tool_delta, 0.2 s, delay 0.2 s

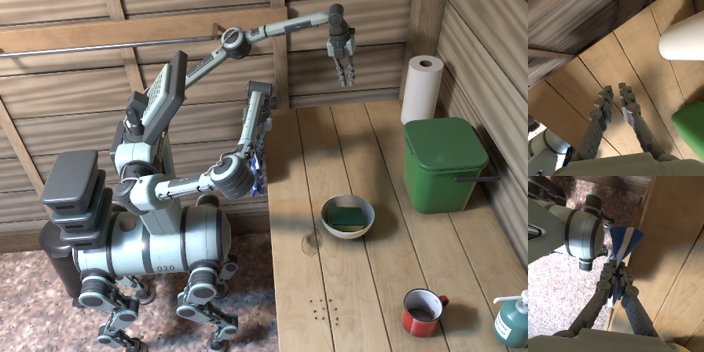R -98 1006 1219, -14 99 8, 99 13 6, 3. L 224 927 1483, 19 98 1, 94 -18 -30, 13. Camera 1935, -5 67 74, 100 7 0

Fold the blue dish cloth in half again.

R499542509506500500497 L500500500
